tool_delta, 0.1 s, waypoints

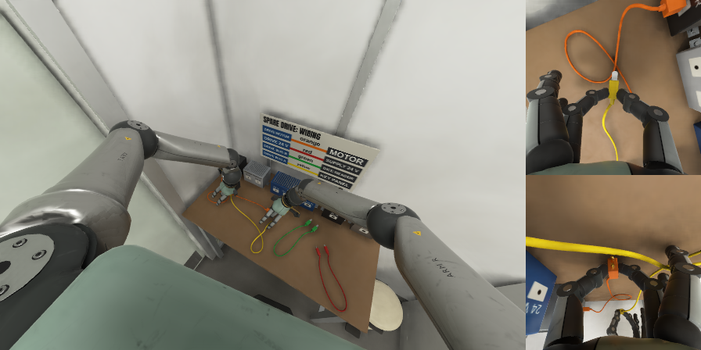R 41 790 436, -43 88 18, -39 0 -92, 8, tips 0 -14 144, 23 79 144, 0 11 146, -23 78 145. L -169 741 515, -20 94 28, 82 0 57, 7, tips 0 13 144, 23 -79 145, 0 -12 146, -23 -80 145. Base. Camera 813, 0 76 65, 100 0 0

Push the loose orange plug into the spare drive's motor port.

R500500500499500500492t500526486i500499500m500459472r500500500 L459453489522502450493t500476486i500500500m500537475r500500500 B500500500
